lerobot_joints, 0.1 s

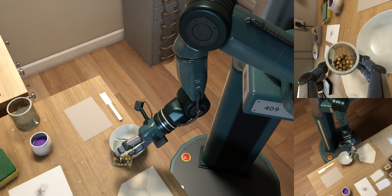R joints 1 98 63 126 142 60 -27, 260 -375 842, 43 -67 -61, -59 30 -75, 45, tips 0 -30 122, 10 29 123, -10 29 123. Torso joints 715. Camera 593 -241 1494, -62 -14 -77, -21 98 0
{"j1.pos": 1.2, "j2.pos": 98.4, "j3.pos": 63.3, "j4.pos": 125.8, "j5.pos": 141.9, "j6.pos": 59.7, "j7.pos": -26.8, "grip.pos": 42, "thumb_x.pos": 0.0, "thumb_y.pos": -30.4, "thumb_z.pos": 121.7, "index_x.pos": 9.7, "index_y.pos": 28.7, "index_z.pos": 123.1, "middle_x.pos": -9.7, "middle_y.pos": 29.0, "middle_z.pos": 123.0, "t1.pos": 714.8}

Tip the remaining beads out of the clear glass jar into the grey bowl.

{"j1.pos": 3.2, "j2.pos": 97.0, "j3.pos": 64.5, "j4.pos": 125.5, "j5.pos": 141.3, "j6.pos": 61.5, "j7.pos": -18.1, "grip.pos": 28, "thumb_x.pos": 0.0, "thumb_y.pos": -10.8, "thumb_z.pos": 116.9, "index_x.pos": 9.7, "index_y.pos": 12.9, "index_z.pos": 119.9, "middle_x.pos": -9.7, "middle_y.pos": 13.2, "middle_z.pos": 119.9, "t1.pos": 714.9}
